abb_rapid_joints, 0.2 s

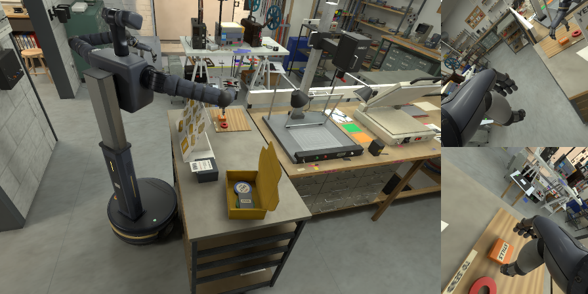R joints 67 64 -88 85 101 -37 -31, 566 -335 946, 0 0 -100, 74 67 0, 76, tips 15 1 124, 21 93 125, 4 93 125, -12 93 122, -27 94 107. L joints 89 78 -75 132 87 -55 16, 444 210 1200, 13 -11 -99, -75 64 -17, 44, tips 15 -17 124, 21 -76 125, 4 -76 125, -13 -76 121, -28 -79 110. Torso joints 809. Base. Camera -805 -1044 1860, 69 35 -63, 50 -86 8
T_ROB_R: MoveAbsJ [67.4,63.6,-88.3,85.1,100.7,-37.1,-31.1], vmax, fine, tool0;
T_ROB_R: g_MoveTo 76.5;
T_ROB_R: Set_thumb [15.0,1.3,124.3];
T_ROB_R: Set_index [20.9,92.8,125.3];
T_ROB_R: Set_middle [4.2,92.8,125.3];
T_ROB_R: Set_ring [-12.0,93.0,122.0];
T_ROB_R: Set_little [-27.2,93.8,107.5];
T_ROB_L: MoveAbsJ [89.3,78.3,-75.0,131.5,87.5,-55.2,16.3], vmax, fine, tool0;
T_ROB_L: g_MoveTo 43.6;
T_ROB_L: Set_thumb [14.7,-17.3,124.4];
T_ROB_L: Set_index [20.5,-75.7,124.9];
T_ROB_L: Set_middle [3.6,-76.1,124.7];
T_ROB_L: Set_ring [-12.8,-76.4,121.1];
T_ROB_L: Set_little [-27.9,-78.6,109.5];
Set_torso [808.8];
Set_base [0.0,0.0,0.0];

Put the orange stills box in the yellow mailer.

T_ROB_R: MoveAbsJ [65.5,62.5,-88.0,83.0,101.7,-35.8,-33.2], vmax, fine, tool0;
T_ROB_R: g_MoveTo 76.1;
T_ROB_R: Set_thumb [14.9,1.7,124.3];
T_ROB_R: Set_index [21.0,93.4,125.3];
T_ROB_R: Set_middle [4.2,93.4,125.3];
T_ROB_R: Set_ring [-12.0,92.8,122.0];
T_ROB_R: Set_little [-27.3,94.3,107.7];
T_ROB_L: g_MoveTo 43.3;
T_ROB_L: Set_thumb [14.6,-17.3,123.9];
T_ROB_L: Set_index [20.1,-75.8,124.9];
T_ROB_L: Set_middle [3.7,-76.9,124.7];
T_ROB_L: Set_ring [-12.8,-76.8,121.4];
T_ROB_L: Set_little [-28.3,-79.0,109.5];
